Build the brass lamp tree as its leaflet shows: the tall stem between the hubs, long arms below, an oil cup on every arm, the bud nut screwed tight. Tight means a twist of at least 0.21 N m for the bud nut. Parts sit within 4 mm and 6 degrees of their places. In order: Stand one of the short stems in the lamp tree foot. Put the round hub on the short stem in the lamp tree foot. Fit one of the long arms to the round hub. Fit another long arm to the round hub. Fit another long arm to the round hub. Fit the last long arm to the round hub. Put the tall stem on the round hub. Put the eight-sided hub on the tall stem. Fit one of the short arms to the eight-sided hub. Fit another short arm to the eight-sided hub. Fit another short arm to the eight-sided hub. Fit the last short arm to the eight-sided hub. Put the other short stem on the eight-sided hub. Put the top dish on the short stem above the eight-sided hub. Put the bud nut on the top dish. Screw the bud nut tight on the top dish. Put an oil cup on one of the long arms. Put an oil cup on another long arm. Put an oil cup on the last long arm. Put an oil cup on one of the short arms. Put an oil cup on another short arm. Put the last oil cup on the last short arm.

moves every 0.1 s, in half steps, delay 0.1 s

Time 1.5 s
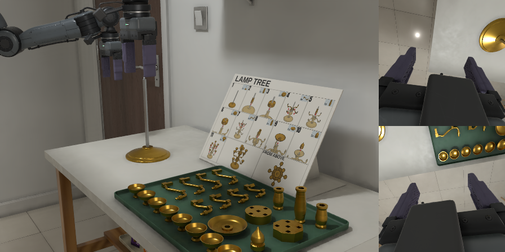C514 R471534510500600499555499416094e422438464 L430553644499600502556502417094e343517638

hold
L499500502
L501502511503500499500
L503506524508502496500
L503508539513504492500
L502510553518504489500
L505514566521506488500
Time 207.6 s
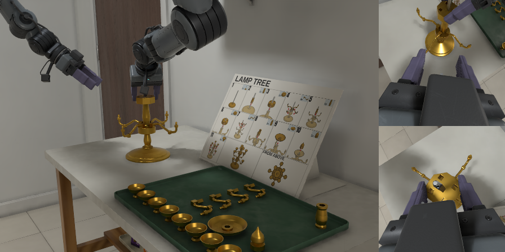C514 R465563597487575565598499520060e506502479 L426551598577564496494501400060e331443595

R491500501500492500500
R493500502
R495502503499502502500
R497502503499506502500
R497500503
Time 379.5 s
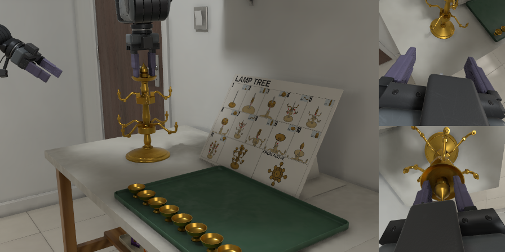C514 R463546593499600500418500443042e477490506 L391544601581559497495501400094e295445575

R500500500499442502500
R500500500500442500500
R500500500500440500500
R498500499500440500500
R498500499500442500500
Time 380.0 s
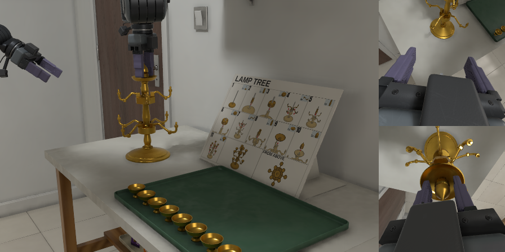C514 R464546592499600499458499409042e476490505 L391544601581559497495501400094e295445575

R500500500500442500500
R500500500500440500500
R500500500500440500500
R500500500500442500500
R499498502500442500500
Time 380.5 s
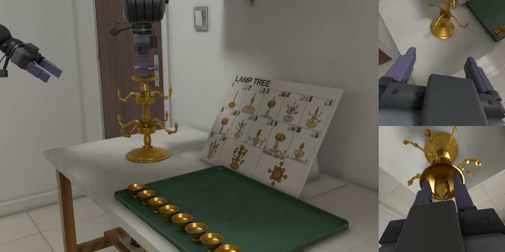C514 R464546592500600499515499401042e476490504 L391544601581559497495501400094e295445575

R499498502500442500500
R500500500500440500500
R501500498499440502500
R500500500499442502500
R500500500500442500500
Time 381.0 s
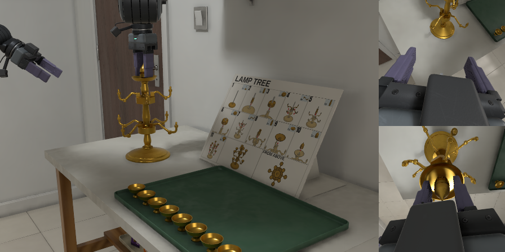C514 R465546592500600499566499425042e474490504 L391544601581559497495501400094e295445575

R500500500500440500500
R500500500500448500500
R500500500500472500500
hold
hold
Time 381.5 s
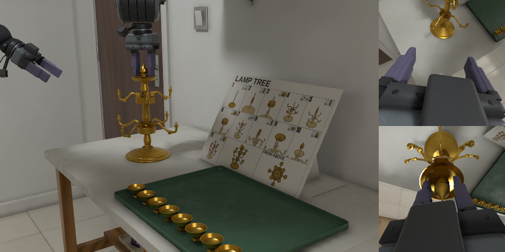C514 R466546593500600499591499459042e473490504 L391544601581559497495501400094e295445575

hold
R499500502
hold
hold
hold
R500500500500500500496
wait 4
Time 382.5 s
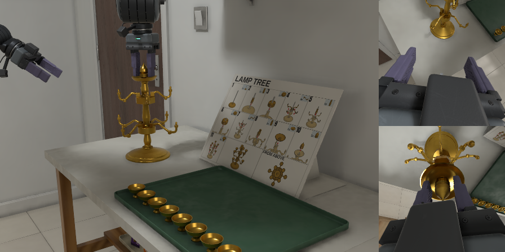C514 R466546593500600499591499458039e473490504 L391544601581559497495501400094e295445575

R500500500500500500496
hold
R500500500500500500496
hold
R500500500500500500496
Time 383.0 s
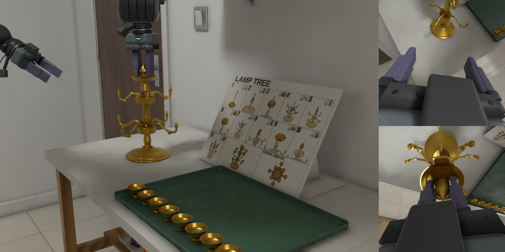C514 R466546593500600499591499458031e473490504 L391544601581559497495501400094e295445575

hold
R500500500500500500496
hold
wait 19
R500500500500510500500
R500500500500540500500
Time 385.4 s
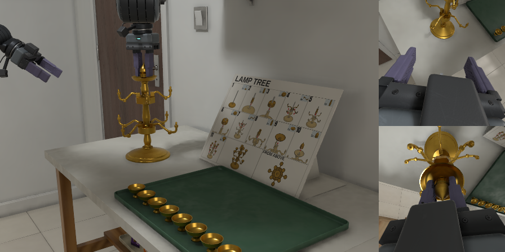C514 R466546593500600499590499456028e473490504 L391544601581559497495501400094e295445575

R500500500500566500500
R500500500500576500500
R500500500500576500500
R500500500500576500500
R500500500500576500500
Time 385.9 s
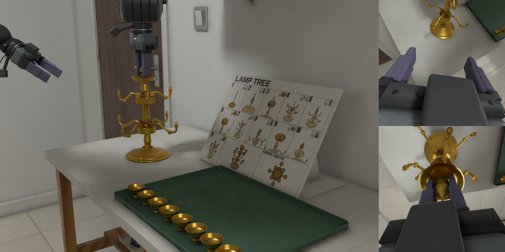C514 R465546592499600499547499412028e474490504 L391544601581559497495501400094e295445575

R500500500500576500500
R500500500500576500500
R500500500500578500500
R500500500500578500500
R500500500500576500500
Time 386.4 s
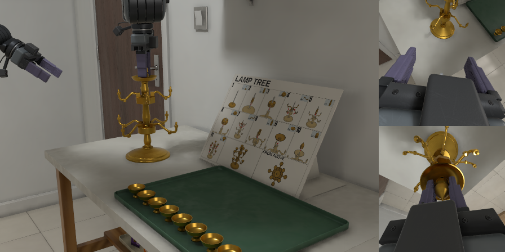C514 R464546592499600500466499406028e476490505 L391544601581559497495501400094e295445575

R500500500500576500500
R500500500500576500500
R500500500500576500500
R500500500500576500500
R500500500500576500500
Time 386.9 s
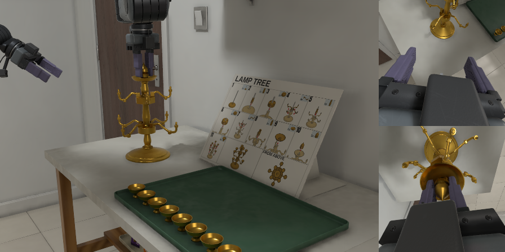C514 R463546593499600501411499454028e477490508 L391544601581559497495501400094e295445575

R500500500500576500500
R500500500500576500500
R500500500500576500500
R500500500498576499500
R500500500500566500500
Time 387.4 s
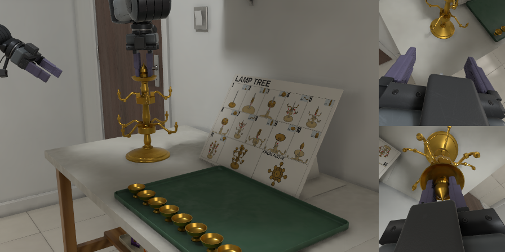C514 R463546594500600501403499526028e478489513 L391544601581559497495501400094e295445575

R500500500500536500500
hold
R500500500500502500500
hold
hold
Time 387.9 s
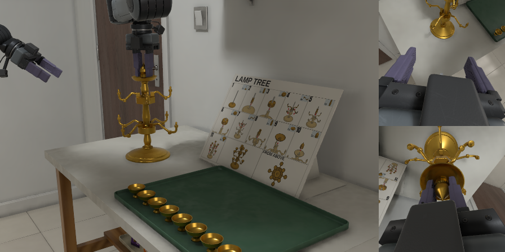C514 R463546594500600501409499542028e478488514 L391544601581559497495501400094e295445575

R500500500500500500515
hold
hold
hold
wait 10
R500500500500492500500
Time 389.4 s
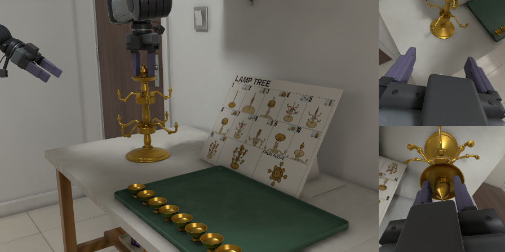C514 R463546594500600501409499542043e478488514 L391544601581559497495501400094e295445575

R500500500500470500500
R500500500500448500500
R500500500500440500500
R500500500500440500500
R502500501500440500500
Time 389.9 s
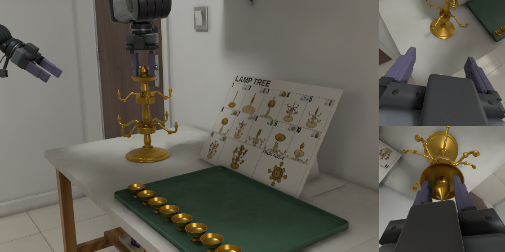C514 R463546594499600501400499509043e478489512 L391544601581559497495501400094e295445575

R502500501500442500500
R500500500500442500500
R498500499500440500500
R500500500502440501500
R501500498501442503500
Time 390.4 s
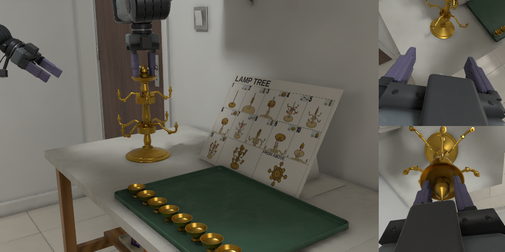C514 R463546593499600500412499453043e478489509 L391544601581559497495501400094e295445575

R501500498500442500500
R502500501500440500500
R502500501500440500500
R497500501500442500500
R497500501500442500500
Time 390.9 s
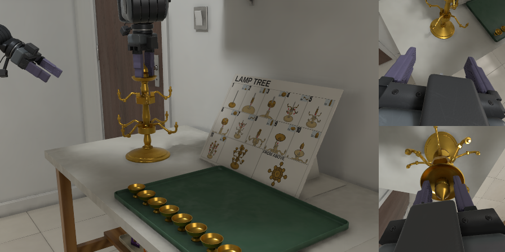C514 R464546592499600500457499410043e477490506 L391544601581559497495501400094e295445575

R500500500500442500500
R501500498500440500500
R500500500500440500500
R500500500500440500500
R500500500499442502500
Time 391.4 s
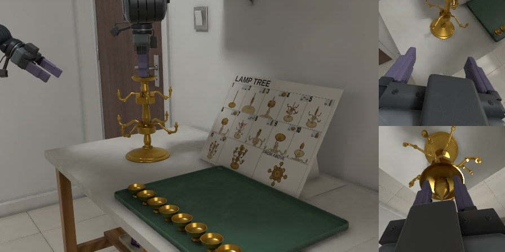C514 R464546592500600499514499401043e476490504 L391544601581559497495501400094e295445575

R500500500499442502500
R500500500500440500500
R500500500500442500500
R500500500500442500500
R500500500500440500500
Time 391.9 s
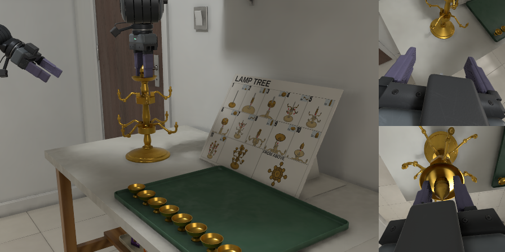C514 R465546592500600499566499425043e474490504 L391544601581559497495501400094e295445575

R502500501500440500500
R500500500500450500500
R500500500500472500500
hold
hold
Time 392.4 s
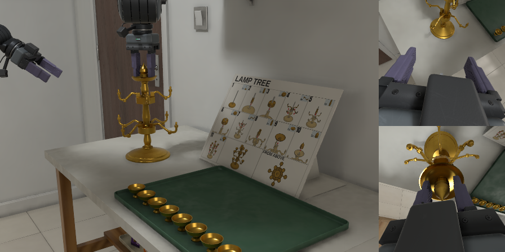C514 R466546593500600499591499458043e474490504 L391544601581559497495501400094e295445575

hold
hold
hold
hold
R499500502500500500496
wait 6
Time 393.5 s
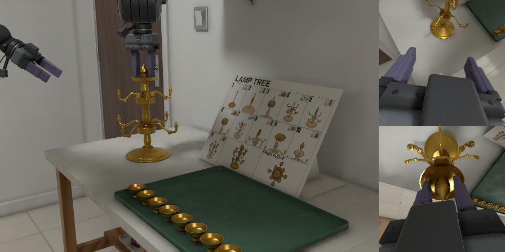C514 R466546593500600499591499458043e474490504 L391544601581559497495501400094e295445575

R500500500500500500496
hold
R500500500500500500496
hold
R500500500500500500496
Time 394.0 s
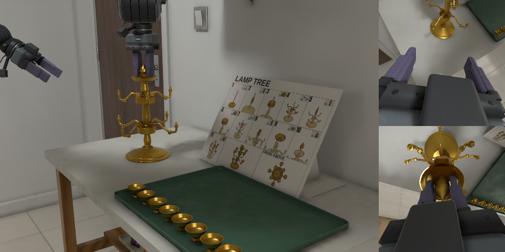C514 R466546593500600499591499458030e474490504 L391544601581559497495501400094e295445575

hold
R498500499500500500496
hold
hold
hold
hold
hold
R500500500
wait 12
R500500500500510500500
R500500500500540500500
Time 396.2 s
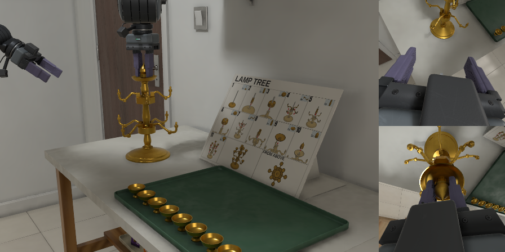C514 R466546593500600499590499457027e474490504 L391544601581559497495501400094e295445575

R500500500500566500500
R500500500500576500500
R500500500500578500500
R500500500500576500500
R500500500500576500500
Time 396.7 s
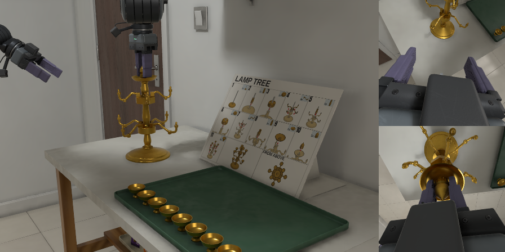C514 R465546592500600499546499411027e475490504 L391544601581559497495501400094e295445575

R500500500500576500500
R500500500500576500500
R500500500500578500500
R500500500500576500500
R500500500500576500500
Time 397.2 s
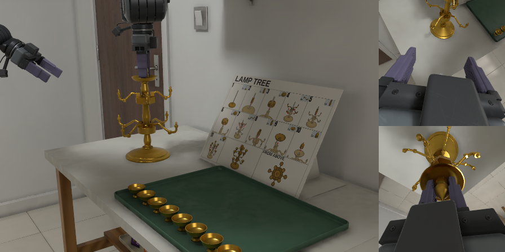C514 R464546592499600499480499402027e476490505 L391544601581559497495501400094e295445575

R500500500500576500500
R500500500500576500500
R500500500500576500500
R500500500500576500500
R500500500500576500500
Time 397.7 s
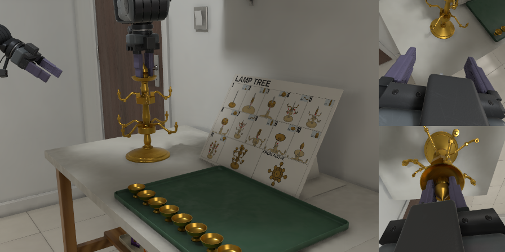C514 R463546593499600500419499441027e477490508 L391544601581559497495501400094e295445575

R500500500500576500500
R500500500500576500500
R500500500500576500500
R500500500500578500500
R500500500500568500500
